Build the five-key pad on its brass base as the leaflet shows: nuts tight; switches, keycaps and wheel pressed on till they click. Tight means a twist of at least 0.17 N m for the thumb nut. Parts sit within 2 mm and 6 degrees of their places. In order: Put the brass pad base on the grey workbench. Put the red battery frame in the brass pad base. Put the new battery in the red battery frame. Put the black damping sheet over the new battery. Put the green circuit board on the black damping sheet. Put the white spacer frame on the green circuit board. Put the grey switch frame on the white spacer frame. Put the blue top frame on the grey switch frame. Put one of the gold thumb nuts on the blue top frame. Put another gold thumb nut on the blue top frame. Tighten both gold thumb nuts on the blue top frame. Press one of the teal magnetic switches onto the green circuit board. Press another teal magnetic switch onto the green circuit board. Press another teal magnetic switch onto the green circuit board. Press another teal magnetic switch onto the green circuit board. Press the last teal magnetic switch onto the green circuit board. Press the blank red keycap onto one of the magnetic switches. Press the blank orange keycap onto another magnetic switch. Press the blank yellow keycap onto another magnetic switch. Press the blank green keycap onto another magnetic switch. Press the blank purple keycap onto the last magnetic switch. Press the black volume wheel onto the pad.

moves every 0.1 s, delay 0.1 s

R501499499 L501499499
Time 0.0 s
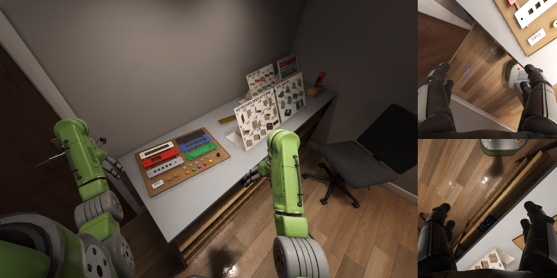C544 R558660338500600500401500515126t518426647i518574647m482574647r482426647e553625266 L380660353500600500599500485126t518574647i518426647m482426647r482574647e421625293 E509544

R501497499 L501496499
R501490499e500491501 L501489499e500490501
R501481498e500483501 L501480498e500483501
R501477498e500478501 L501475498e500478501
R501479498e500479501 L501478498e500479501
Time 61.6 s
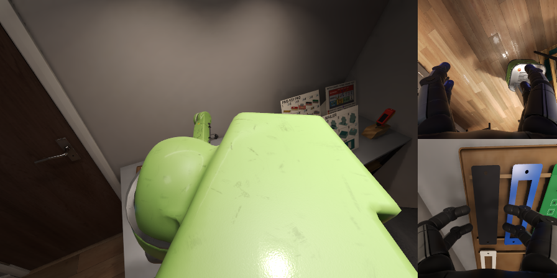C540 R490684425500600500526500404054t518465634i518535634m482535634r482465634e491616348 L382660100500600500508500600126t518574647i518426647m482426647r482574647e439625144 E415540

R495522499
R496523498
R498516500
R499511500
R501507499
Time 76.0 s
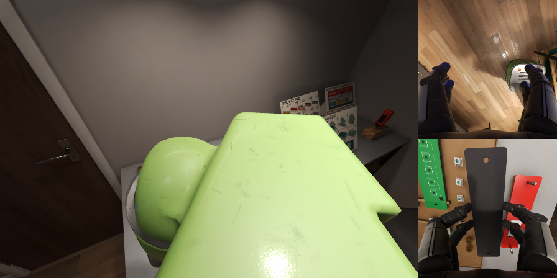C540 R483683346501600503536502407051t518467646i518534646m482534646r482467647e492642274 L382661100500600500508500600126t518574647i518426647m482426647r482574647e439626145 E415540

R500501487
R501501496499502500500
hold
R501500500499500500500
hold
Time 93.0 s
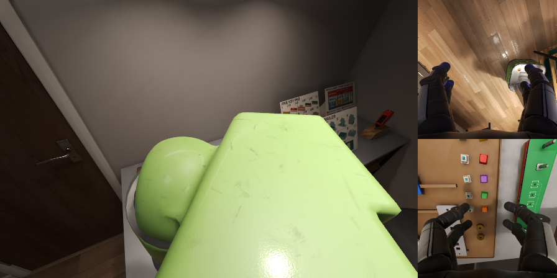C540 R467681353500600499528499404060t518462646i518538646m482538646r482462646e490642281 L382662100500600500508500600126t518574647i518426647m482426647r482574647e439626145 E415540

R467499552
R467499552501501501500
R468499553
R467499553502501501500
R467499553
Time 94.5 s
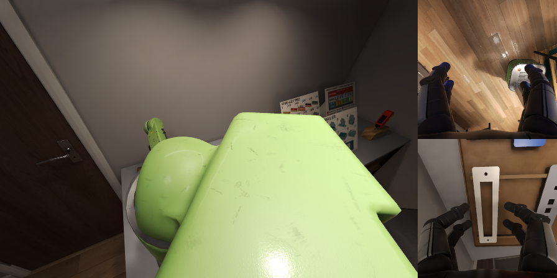C540 R431685409500600500526500403060t518462646i518538646m482538646r482462646e463620340 L382662100500600500508500600126t518574647i518426647m482426647r482574647e439627144 E415540

R495514499
R495515498
R496513498e497505500
R498515498
R500516499
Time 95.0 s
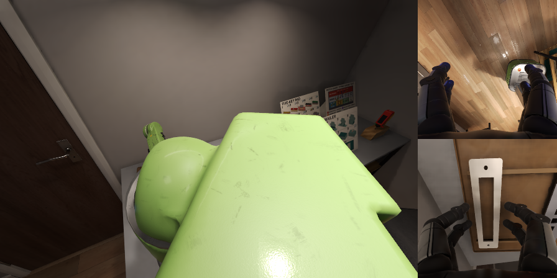C540 R428691409500600500526500403060t518462646i518538646m482538646r482462646e462620340 L382662100500600500508500600126t518574647i518426647m482426647r482574647e439626144 E415540

R501513500
R501511499
hold
R501501499
hold
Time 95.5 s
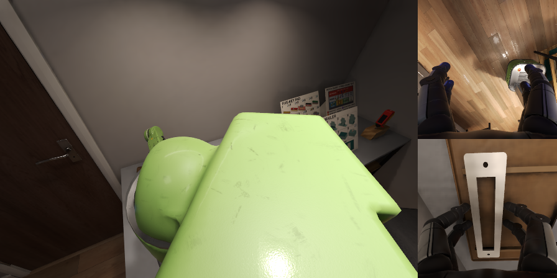C540 R428697409500600500526500403060t518462646i518538646m482538646r482462646e461621340 L382661100500600500508500600126t518574647i518426647m482426647r482574647e439626144 E415540

hold
hold
hold
R501498499
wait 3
Rt500505500i500495500m500495500r500505500
hold
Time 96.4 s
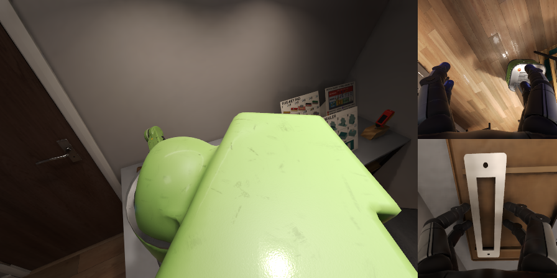C540 R428697409500600500526500403060t518462646i518538646m482538646r482462646e461621340 L382661100500600500508500600126t518574647i518426647m482426647r482574647e439626144 E415540

hold
Rt500499500i500500501m500500501r500505500
Rt500505499i500493499m500493499r500507499
Rt500511498i500483497m500483497r500516497
Rt500516497i500476494m500476494r500522494
Rr500523494
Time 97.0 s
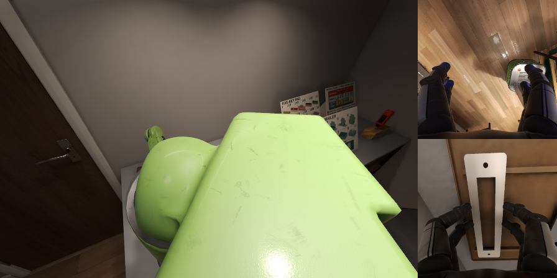C540 R428697409500600500526500403052t518466646i518534646m482534646r482466646e461621340 L382661100500600500508500600126t518574647i518426647m482426647r482574647e439626144 E415540

Ri500479495
R501497499
R501494499
R502488497
R506483494
R515483483
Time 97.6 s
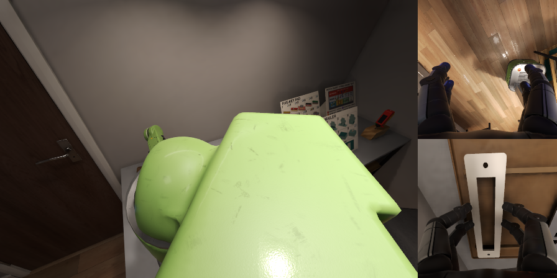C540 R428694408500600500526500403050t518467646i518533646m482533646r482467646e462622339 L382661100500600500508500600126t518574647i518426647m482426647r482574647e439626144 E415540

R526487468
R535492456500499499500
R540494450
R541495449
R541496449498499500500
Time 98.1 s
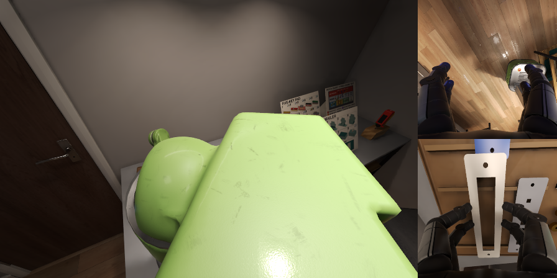C540 R443688391500600502527502404050t518467646i518533646m482533646r482467646e473637320 L382661100500600500508500600126t518574647i518426647m482426647r482574647e439626144 E415540

R541496450
R541496450
R541496450
R542496450
R541497451
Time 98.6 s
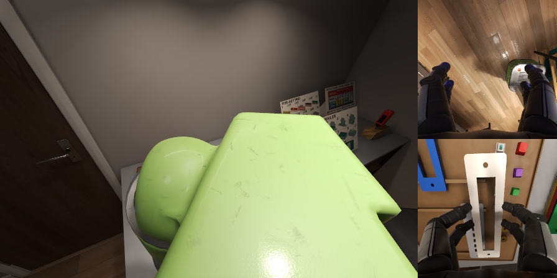C540 R464685364499600502528502404050t518467646i518533646m482533646r482467646e487644292 L382661100500600500508500600126t518574647i518426647m482426647r482574647e439626144 E415540

R538497455499499499500
R531497462
R523499472
R514500484
R507501494
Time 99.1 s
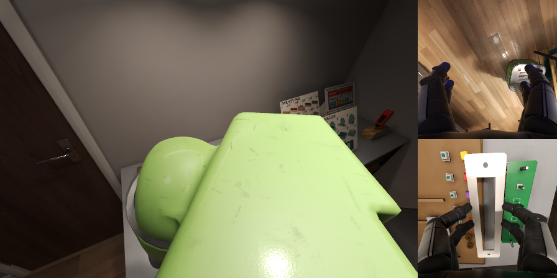C540 R482683343499600502529502404050t518467646i518533646m482533646r482467646e492642269 L382662100500600500508500600126t518574647i518426647m482426647r482574647e439626145 E415540

hold
hold
R501500500499500500500
hold
hold
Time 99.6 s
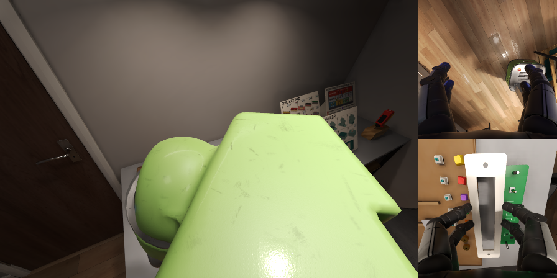C540 R483683340500600501529501404050t518467646i518533646m482533646r482467646e492641267 L382662100500600500508500600126t518574647i518426647m482426647r482574647e439626145 E415540

R502502491
R503503481
R504504474
R504504473
R503506479
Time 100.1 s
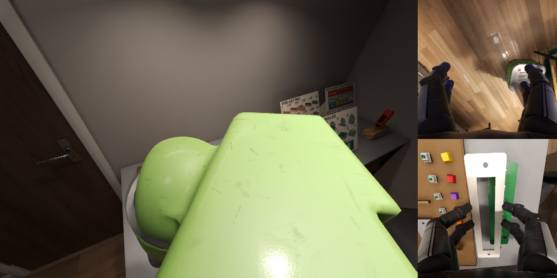C540 R484684333500600501529501404050t518467646i518533646m482533646r482467646e493641259 L382662100500600500508500600126t518574647i518426647m482426647r482574647e439626145 E415540

R502507487
R501505495
R501502499
hold
hold
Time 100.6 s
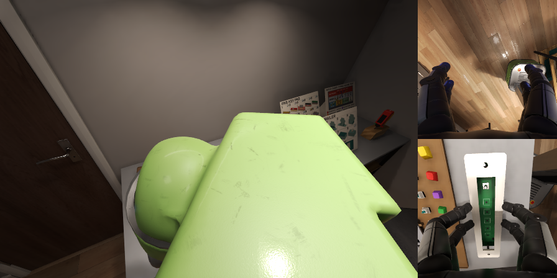C540 R485686327500600500529501404050t518467646i518533646m482533646r482467646e494641252 L382662100500600500508500600126t518574647i518426647m482426647r482574647e439626145 E415540

hold
hold
R501501502
hold
R501501502
hold
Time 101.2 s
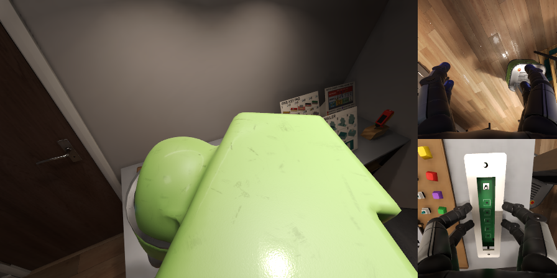C540 R485687327500600500529500404050t518467646i518533646m482533646r482467646e494641252 L382662100500600500508500600126t518574647i518426647m482426647r482574647e439626145 E415540

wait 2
R501501500
R501502500
R501504501
R501505501
R501504500500500500500
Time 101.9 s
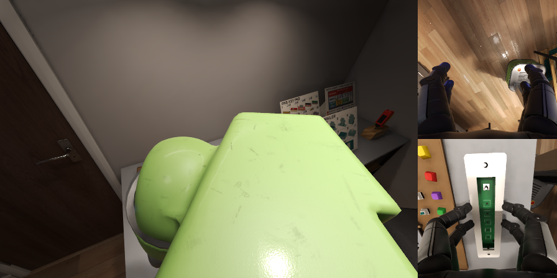C540 R485688327500600500529500404050t518467646i518533646m482533646r482467646e494642252 L382662100500600500508500600126t518574647i518426647m482426647r482574647e439626145 E415540

hold
hold
hold
R501506500
R501511500
R501511501
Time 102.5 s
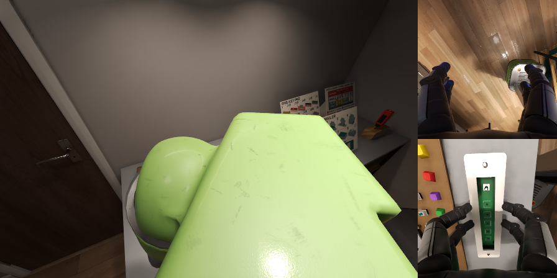C540 R485690327500600501529501404050t518466646i518533646m482533646r482467646e495642252 L382662100500600500508500600126t518574647i518426647m482426647r482574647e439626145 E415540

R501508501
R501504500
hold
hold
Rt500508498i500489498m500489498r500511498
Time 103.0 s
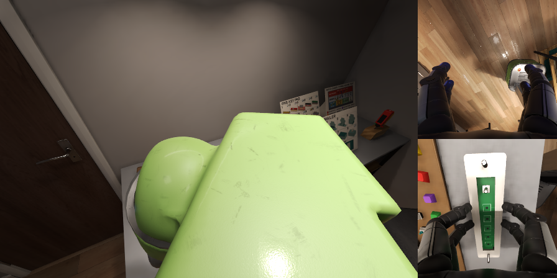C540 R485693327500600501529501404052t518465646i518534647m482534646r482465646e495643251 L382662100500600500508500600126t518574647i518426647m482426647r482574647e439626145 E415540

Rt500501500i500499500m500499500r500501500
Rt500499500i500501500m500501500r500499500
Rt500499500i500502500m500502500r500499500
R501501501t500498500i500502500m500502500r500499500
Rt500498500i500503500m500503500r500498500
Rt500495500i500505500m500505500r500495500
Rt500497500r500496500
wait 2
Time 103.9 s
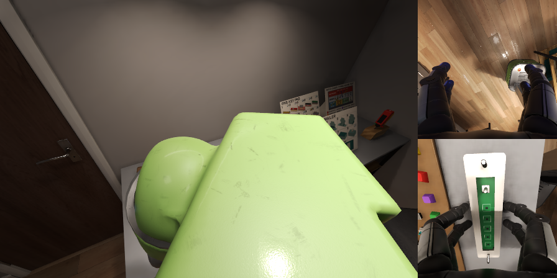C540 R485693327500600500529500404062t518460646i518538646m482539646r482461646e494643252 L382662100500600500508500600126t518574647i518426647m482426647r482574647e439626145 E415540

hold
hold
R501493501
R501481501
R497473505
R489472512
